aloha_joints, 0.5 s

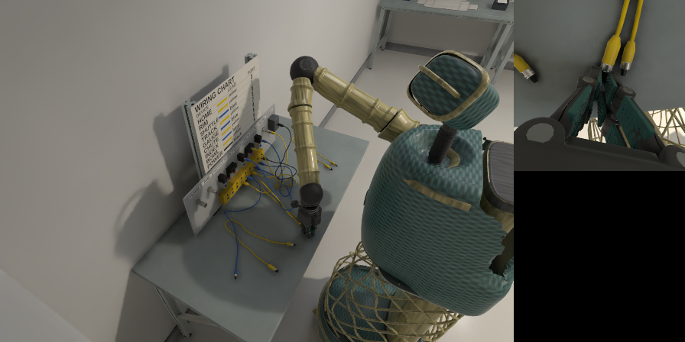R joints 112 9 58 136 -92 -54 -30, 377 82 18, -3 1 -100, -49 -87 0, 8. Torso joints 599. Base. Camera 192 824 1109, 35 -63 -70, -90 -44 -5
[1.962, 0.160, 1.014, 2.370, -1.610, -0.935, -0.518, 0.07, 0.599, 0.000, 0.000, 0.000]

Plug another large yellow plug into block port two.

[1.959, 0.130, 1.032, 2.309, -1.567, -0.933, -0.411, 0.00, 0.599, 0.000, 0.000, 0.000]
